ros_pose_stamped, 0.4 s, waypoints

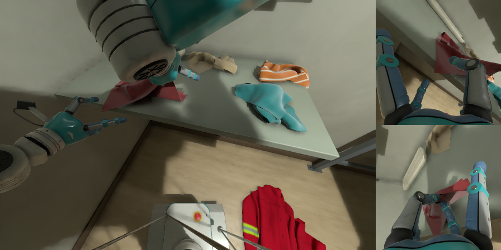R 473 57 882, 81 0 -59, -57 25 -78, 0, tips 0 -4 119, 83 0 119, 0 7 121, -81 0 120. L 421 273 776, 92 -26 -28, 27 -7 96, 59, tips 0 36 124, 96 0 109, 0 -36 123, -97 0 108. Base. Head 0 52. Camera 151 0 1053, 61 0 -79, 0 -100 0
right_pose: {position: {x: 0.4730, y: 0.0566, z: 0.8821}, orientation: {x: -0.546, y: 0.704, z: -0.276, w: 0.361}}
right_gripper: {position: 0.0000}
right_thumb: {thumb_x: 0.0000, thumb_y: -0.0037, thumb_z: 0.1189}
right_index: {index_x: 0.0829, index_y: 0.0000, index_z: 0.1189}
right_middle: {middle_x: 0.0000, middle_y: 0.0066, middle_z: 0.1211}
right_ring: {ring_x: -0.0813, ring_y: 0.0000, ring_z: 0.1198}
left_pose: {position: {x: 0.4206, y: 0.2733, z: 0.7757}, orientation: {x: 0.636, y: 0.484, z: 0.361, w: 0.482}}
left_gripper: {position: 0.0593}
left_thumb: {thumb_x: 0.0000, thumb_y: 0.0363, thumb_z: 0.1236}
left_index: {index_x: 0.0957, index_y: 0.0000, index_z: 0.1088}
left_middle: {middle_x: 0.0000, middle_y: -0.0363, middle_z: 0.1234}
left_ring: {ring_x: -0.0966, ring_y: 0.0000, ring_z: 0.1082}
base: {forward: 0.0000, left: 0.0000, turn_left: 0.000}
head: {pan: 0.000, tilt: 0.908}

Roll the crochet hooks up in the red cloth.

right_pose: {position: {x: 0.4731, y: 0.0566, z: 0.8820}, orientation: {x: -0.546, y: 0.704, z: -0.276, w: 0.360}}
right_thumb: {thumb_x: 0.0000, thumb_y: 0.0151, thumb_z: 0.1028}
right_index: {index_x: 0.0848, index_y: 0.0000, index_z: 0.1172}
right_middle: {middle_x: 0.0000, middle_y: -0.0253, middle_z: 0.0907}
right_ring: {ring_x: -0.0845, ring_y: 0.0000, ring_z: 0.1171}
left_pose: {position: {x: 0.4311, y: 0.2687, z: 0.7762}, orientation: {x: 0.636, y: 0.484, z: 0.361, w: 0.482}}
left_gripper: {position: 0.0437}
left_thumb: {thumb_x: 0.0000, thumb_y: 0.0272, thumb_z: 0.1216}
left_index: {index_x: 0.0947, index_y: 0.0000, index_z: 0.1098}
left_middle: {middle_x: 0.0000, middle_y: -0.0252, middle_z: 0.1204}
left_ring: {ring_x: -0.0956, ring_y: 0.0000, ring_z: 0.1092}
base: {forward: -0.0002, left: 0.0000, turn_left: 0.000}
head: {pan: -0.002, tilt: 0.908}
